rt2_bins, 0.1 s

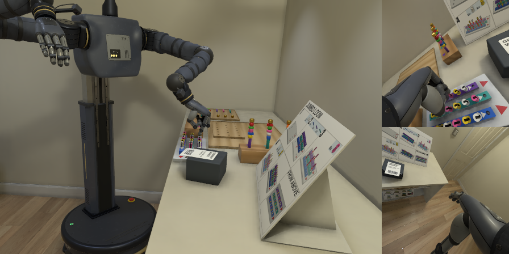R 415 -400 351, 0 0 -100, 98 -18 0, 96, tips 15 -30 113, 21 123 113, 4 124 114, -13 124 110, -29 118 91. L 574 77 88, 0 0 -100, -68 -73 0, 0, tips 21 -44 81, 18 -47 124, 6 -44 75, -10 -40 66, -22 -38 60. Base. Camera 1311 -761 410, -66 70 -26, 72 69 4

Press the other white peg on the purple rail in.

0 128 128 128 128 128 128 0 128 128 128 128 128 128 128 128 128 128 128 128 128 128 128 134 122 126 128 128 128 255 128 128 128 128 128 128 128 128 128 128 128 128 128 128 128 128 128 128
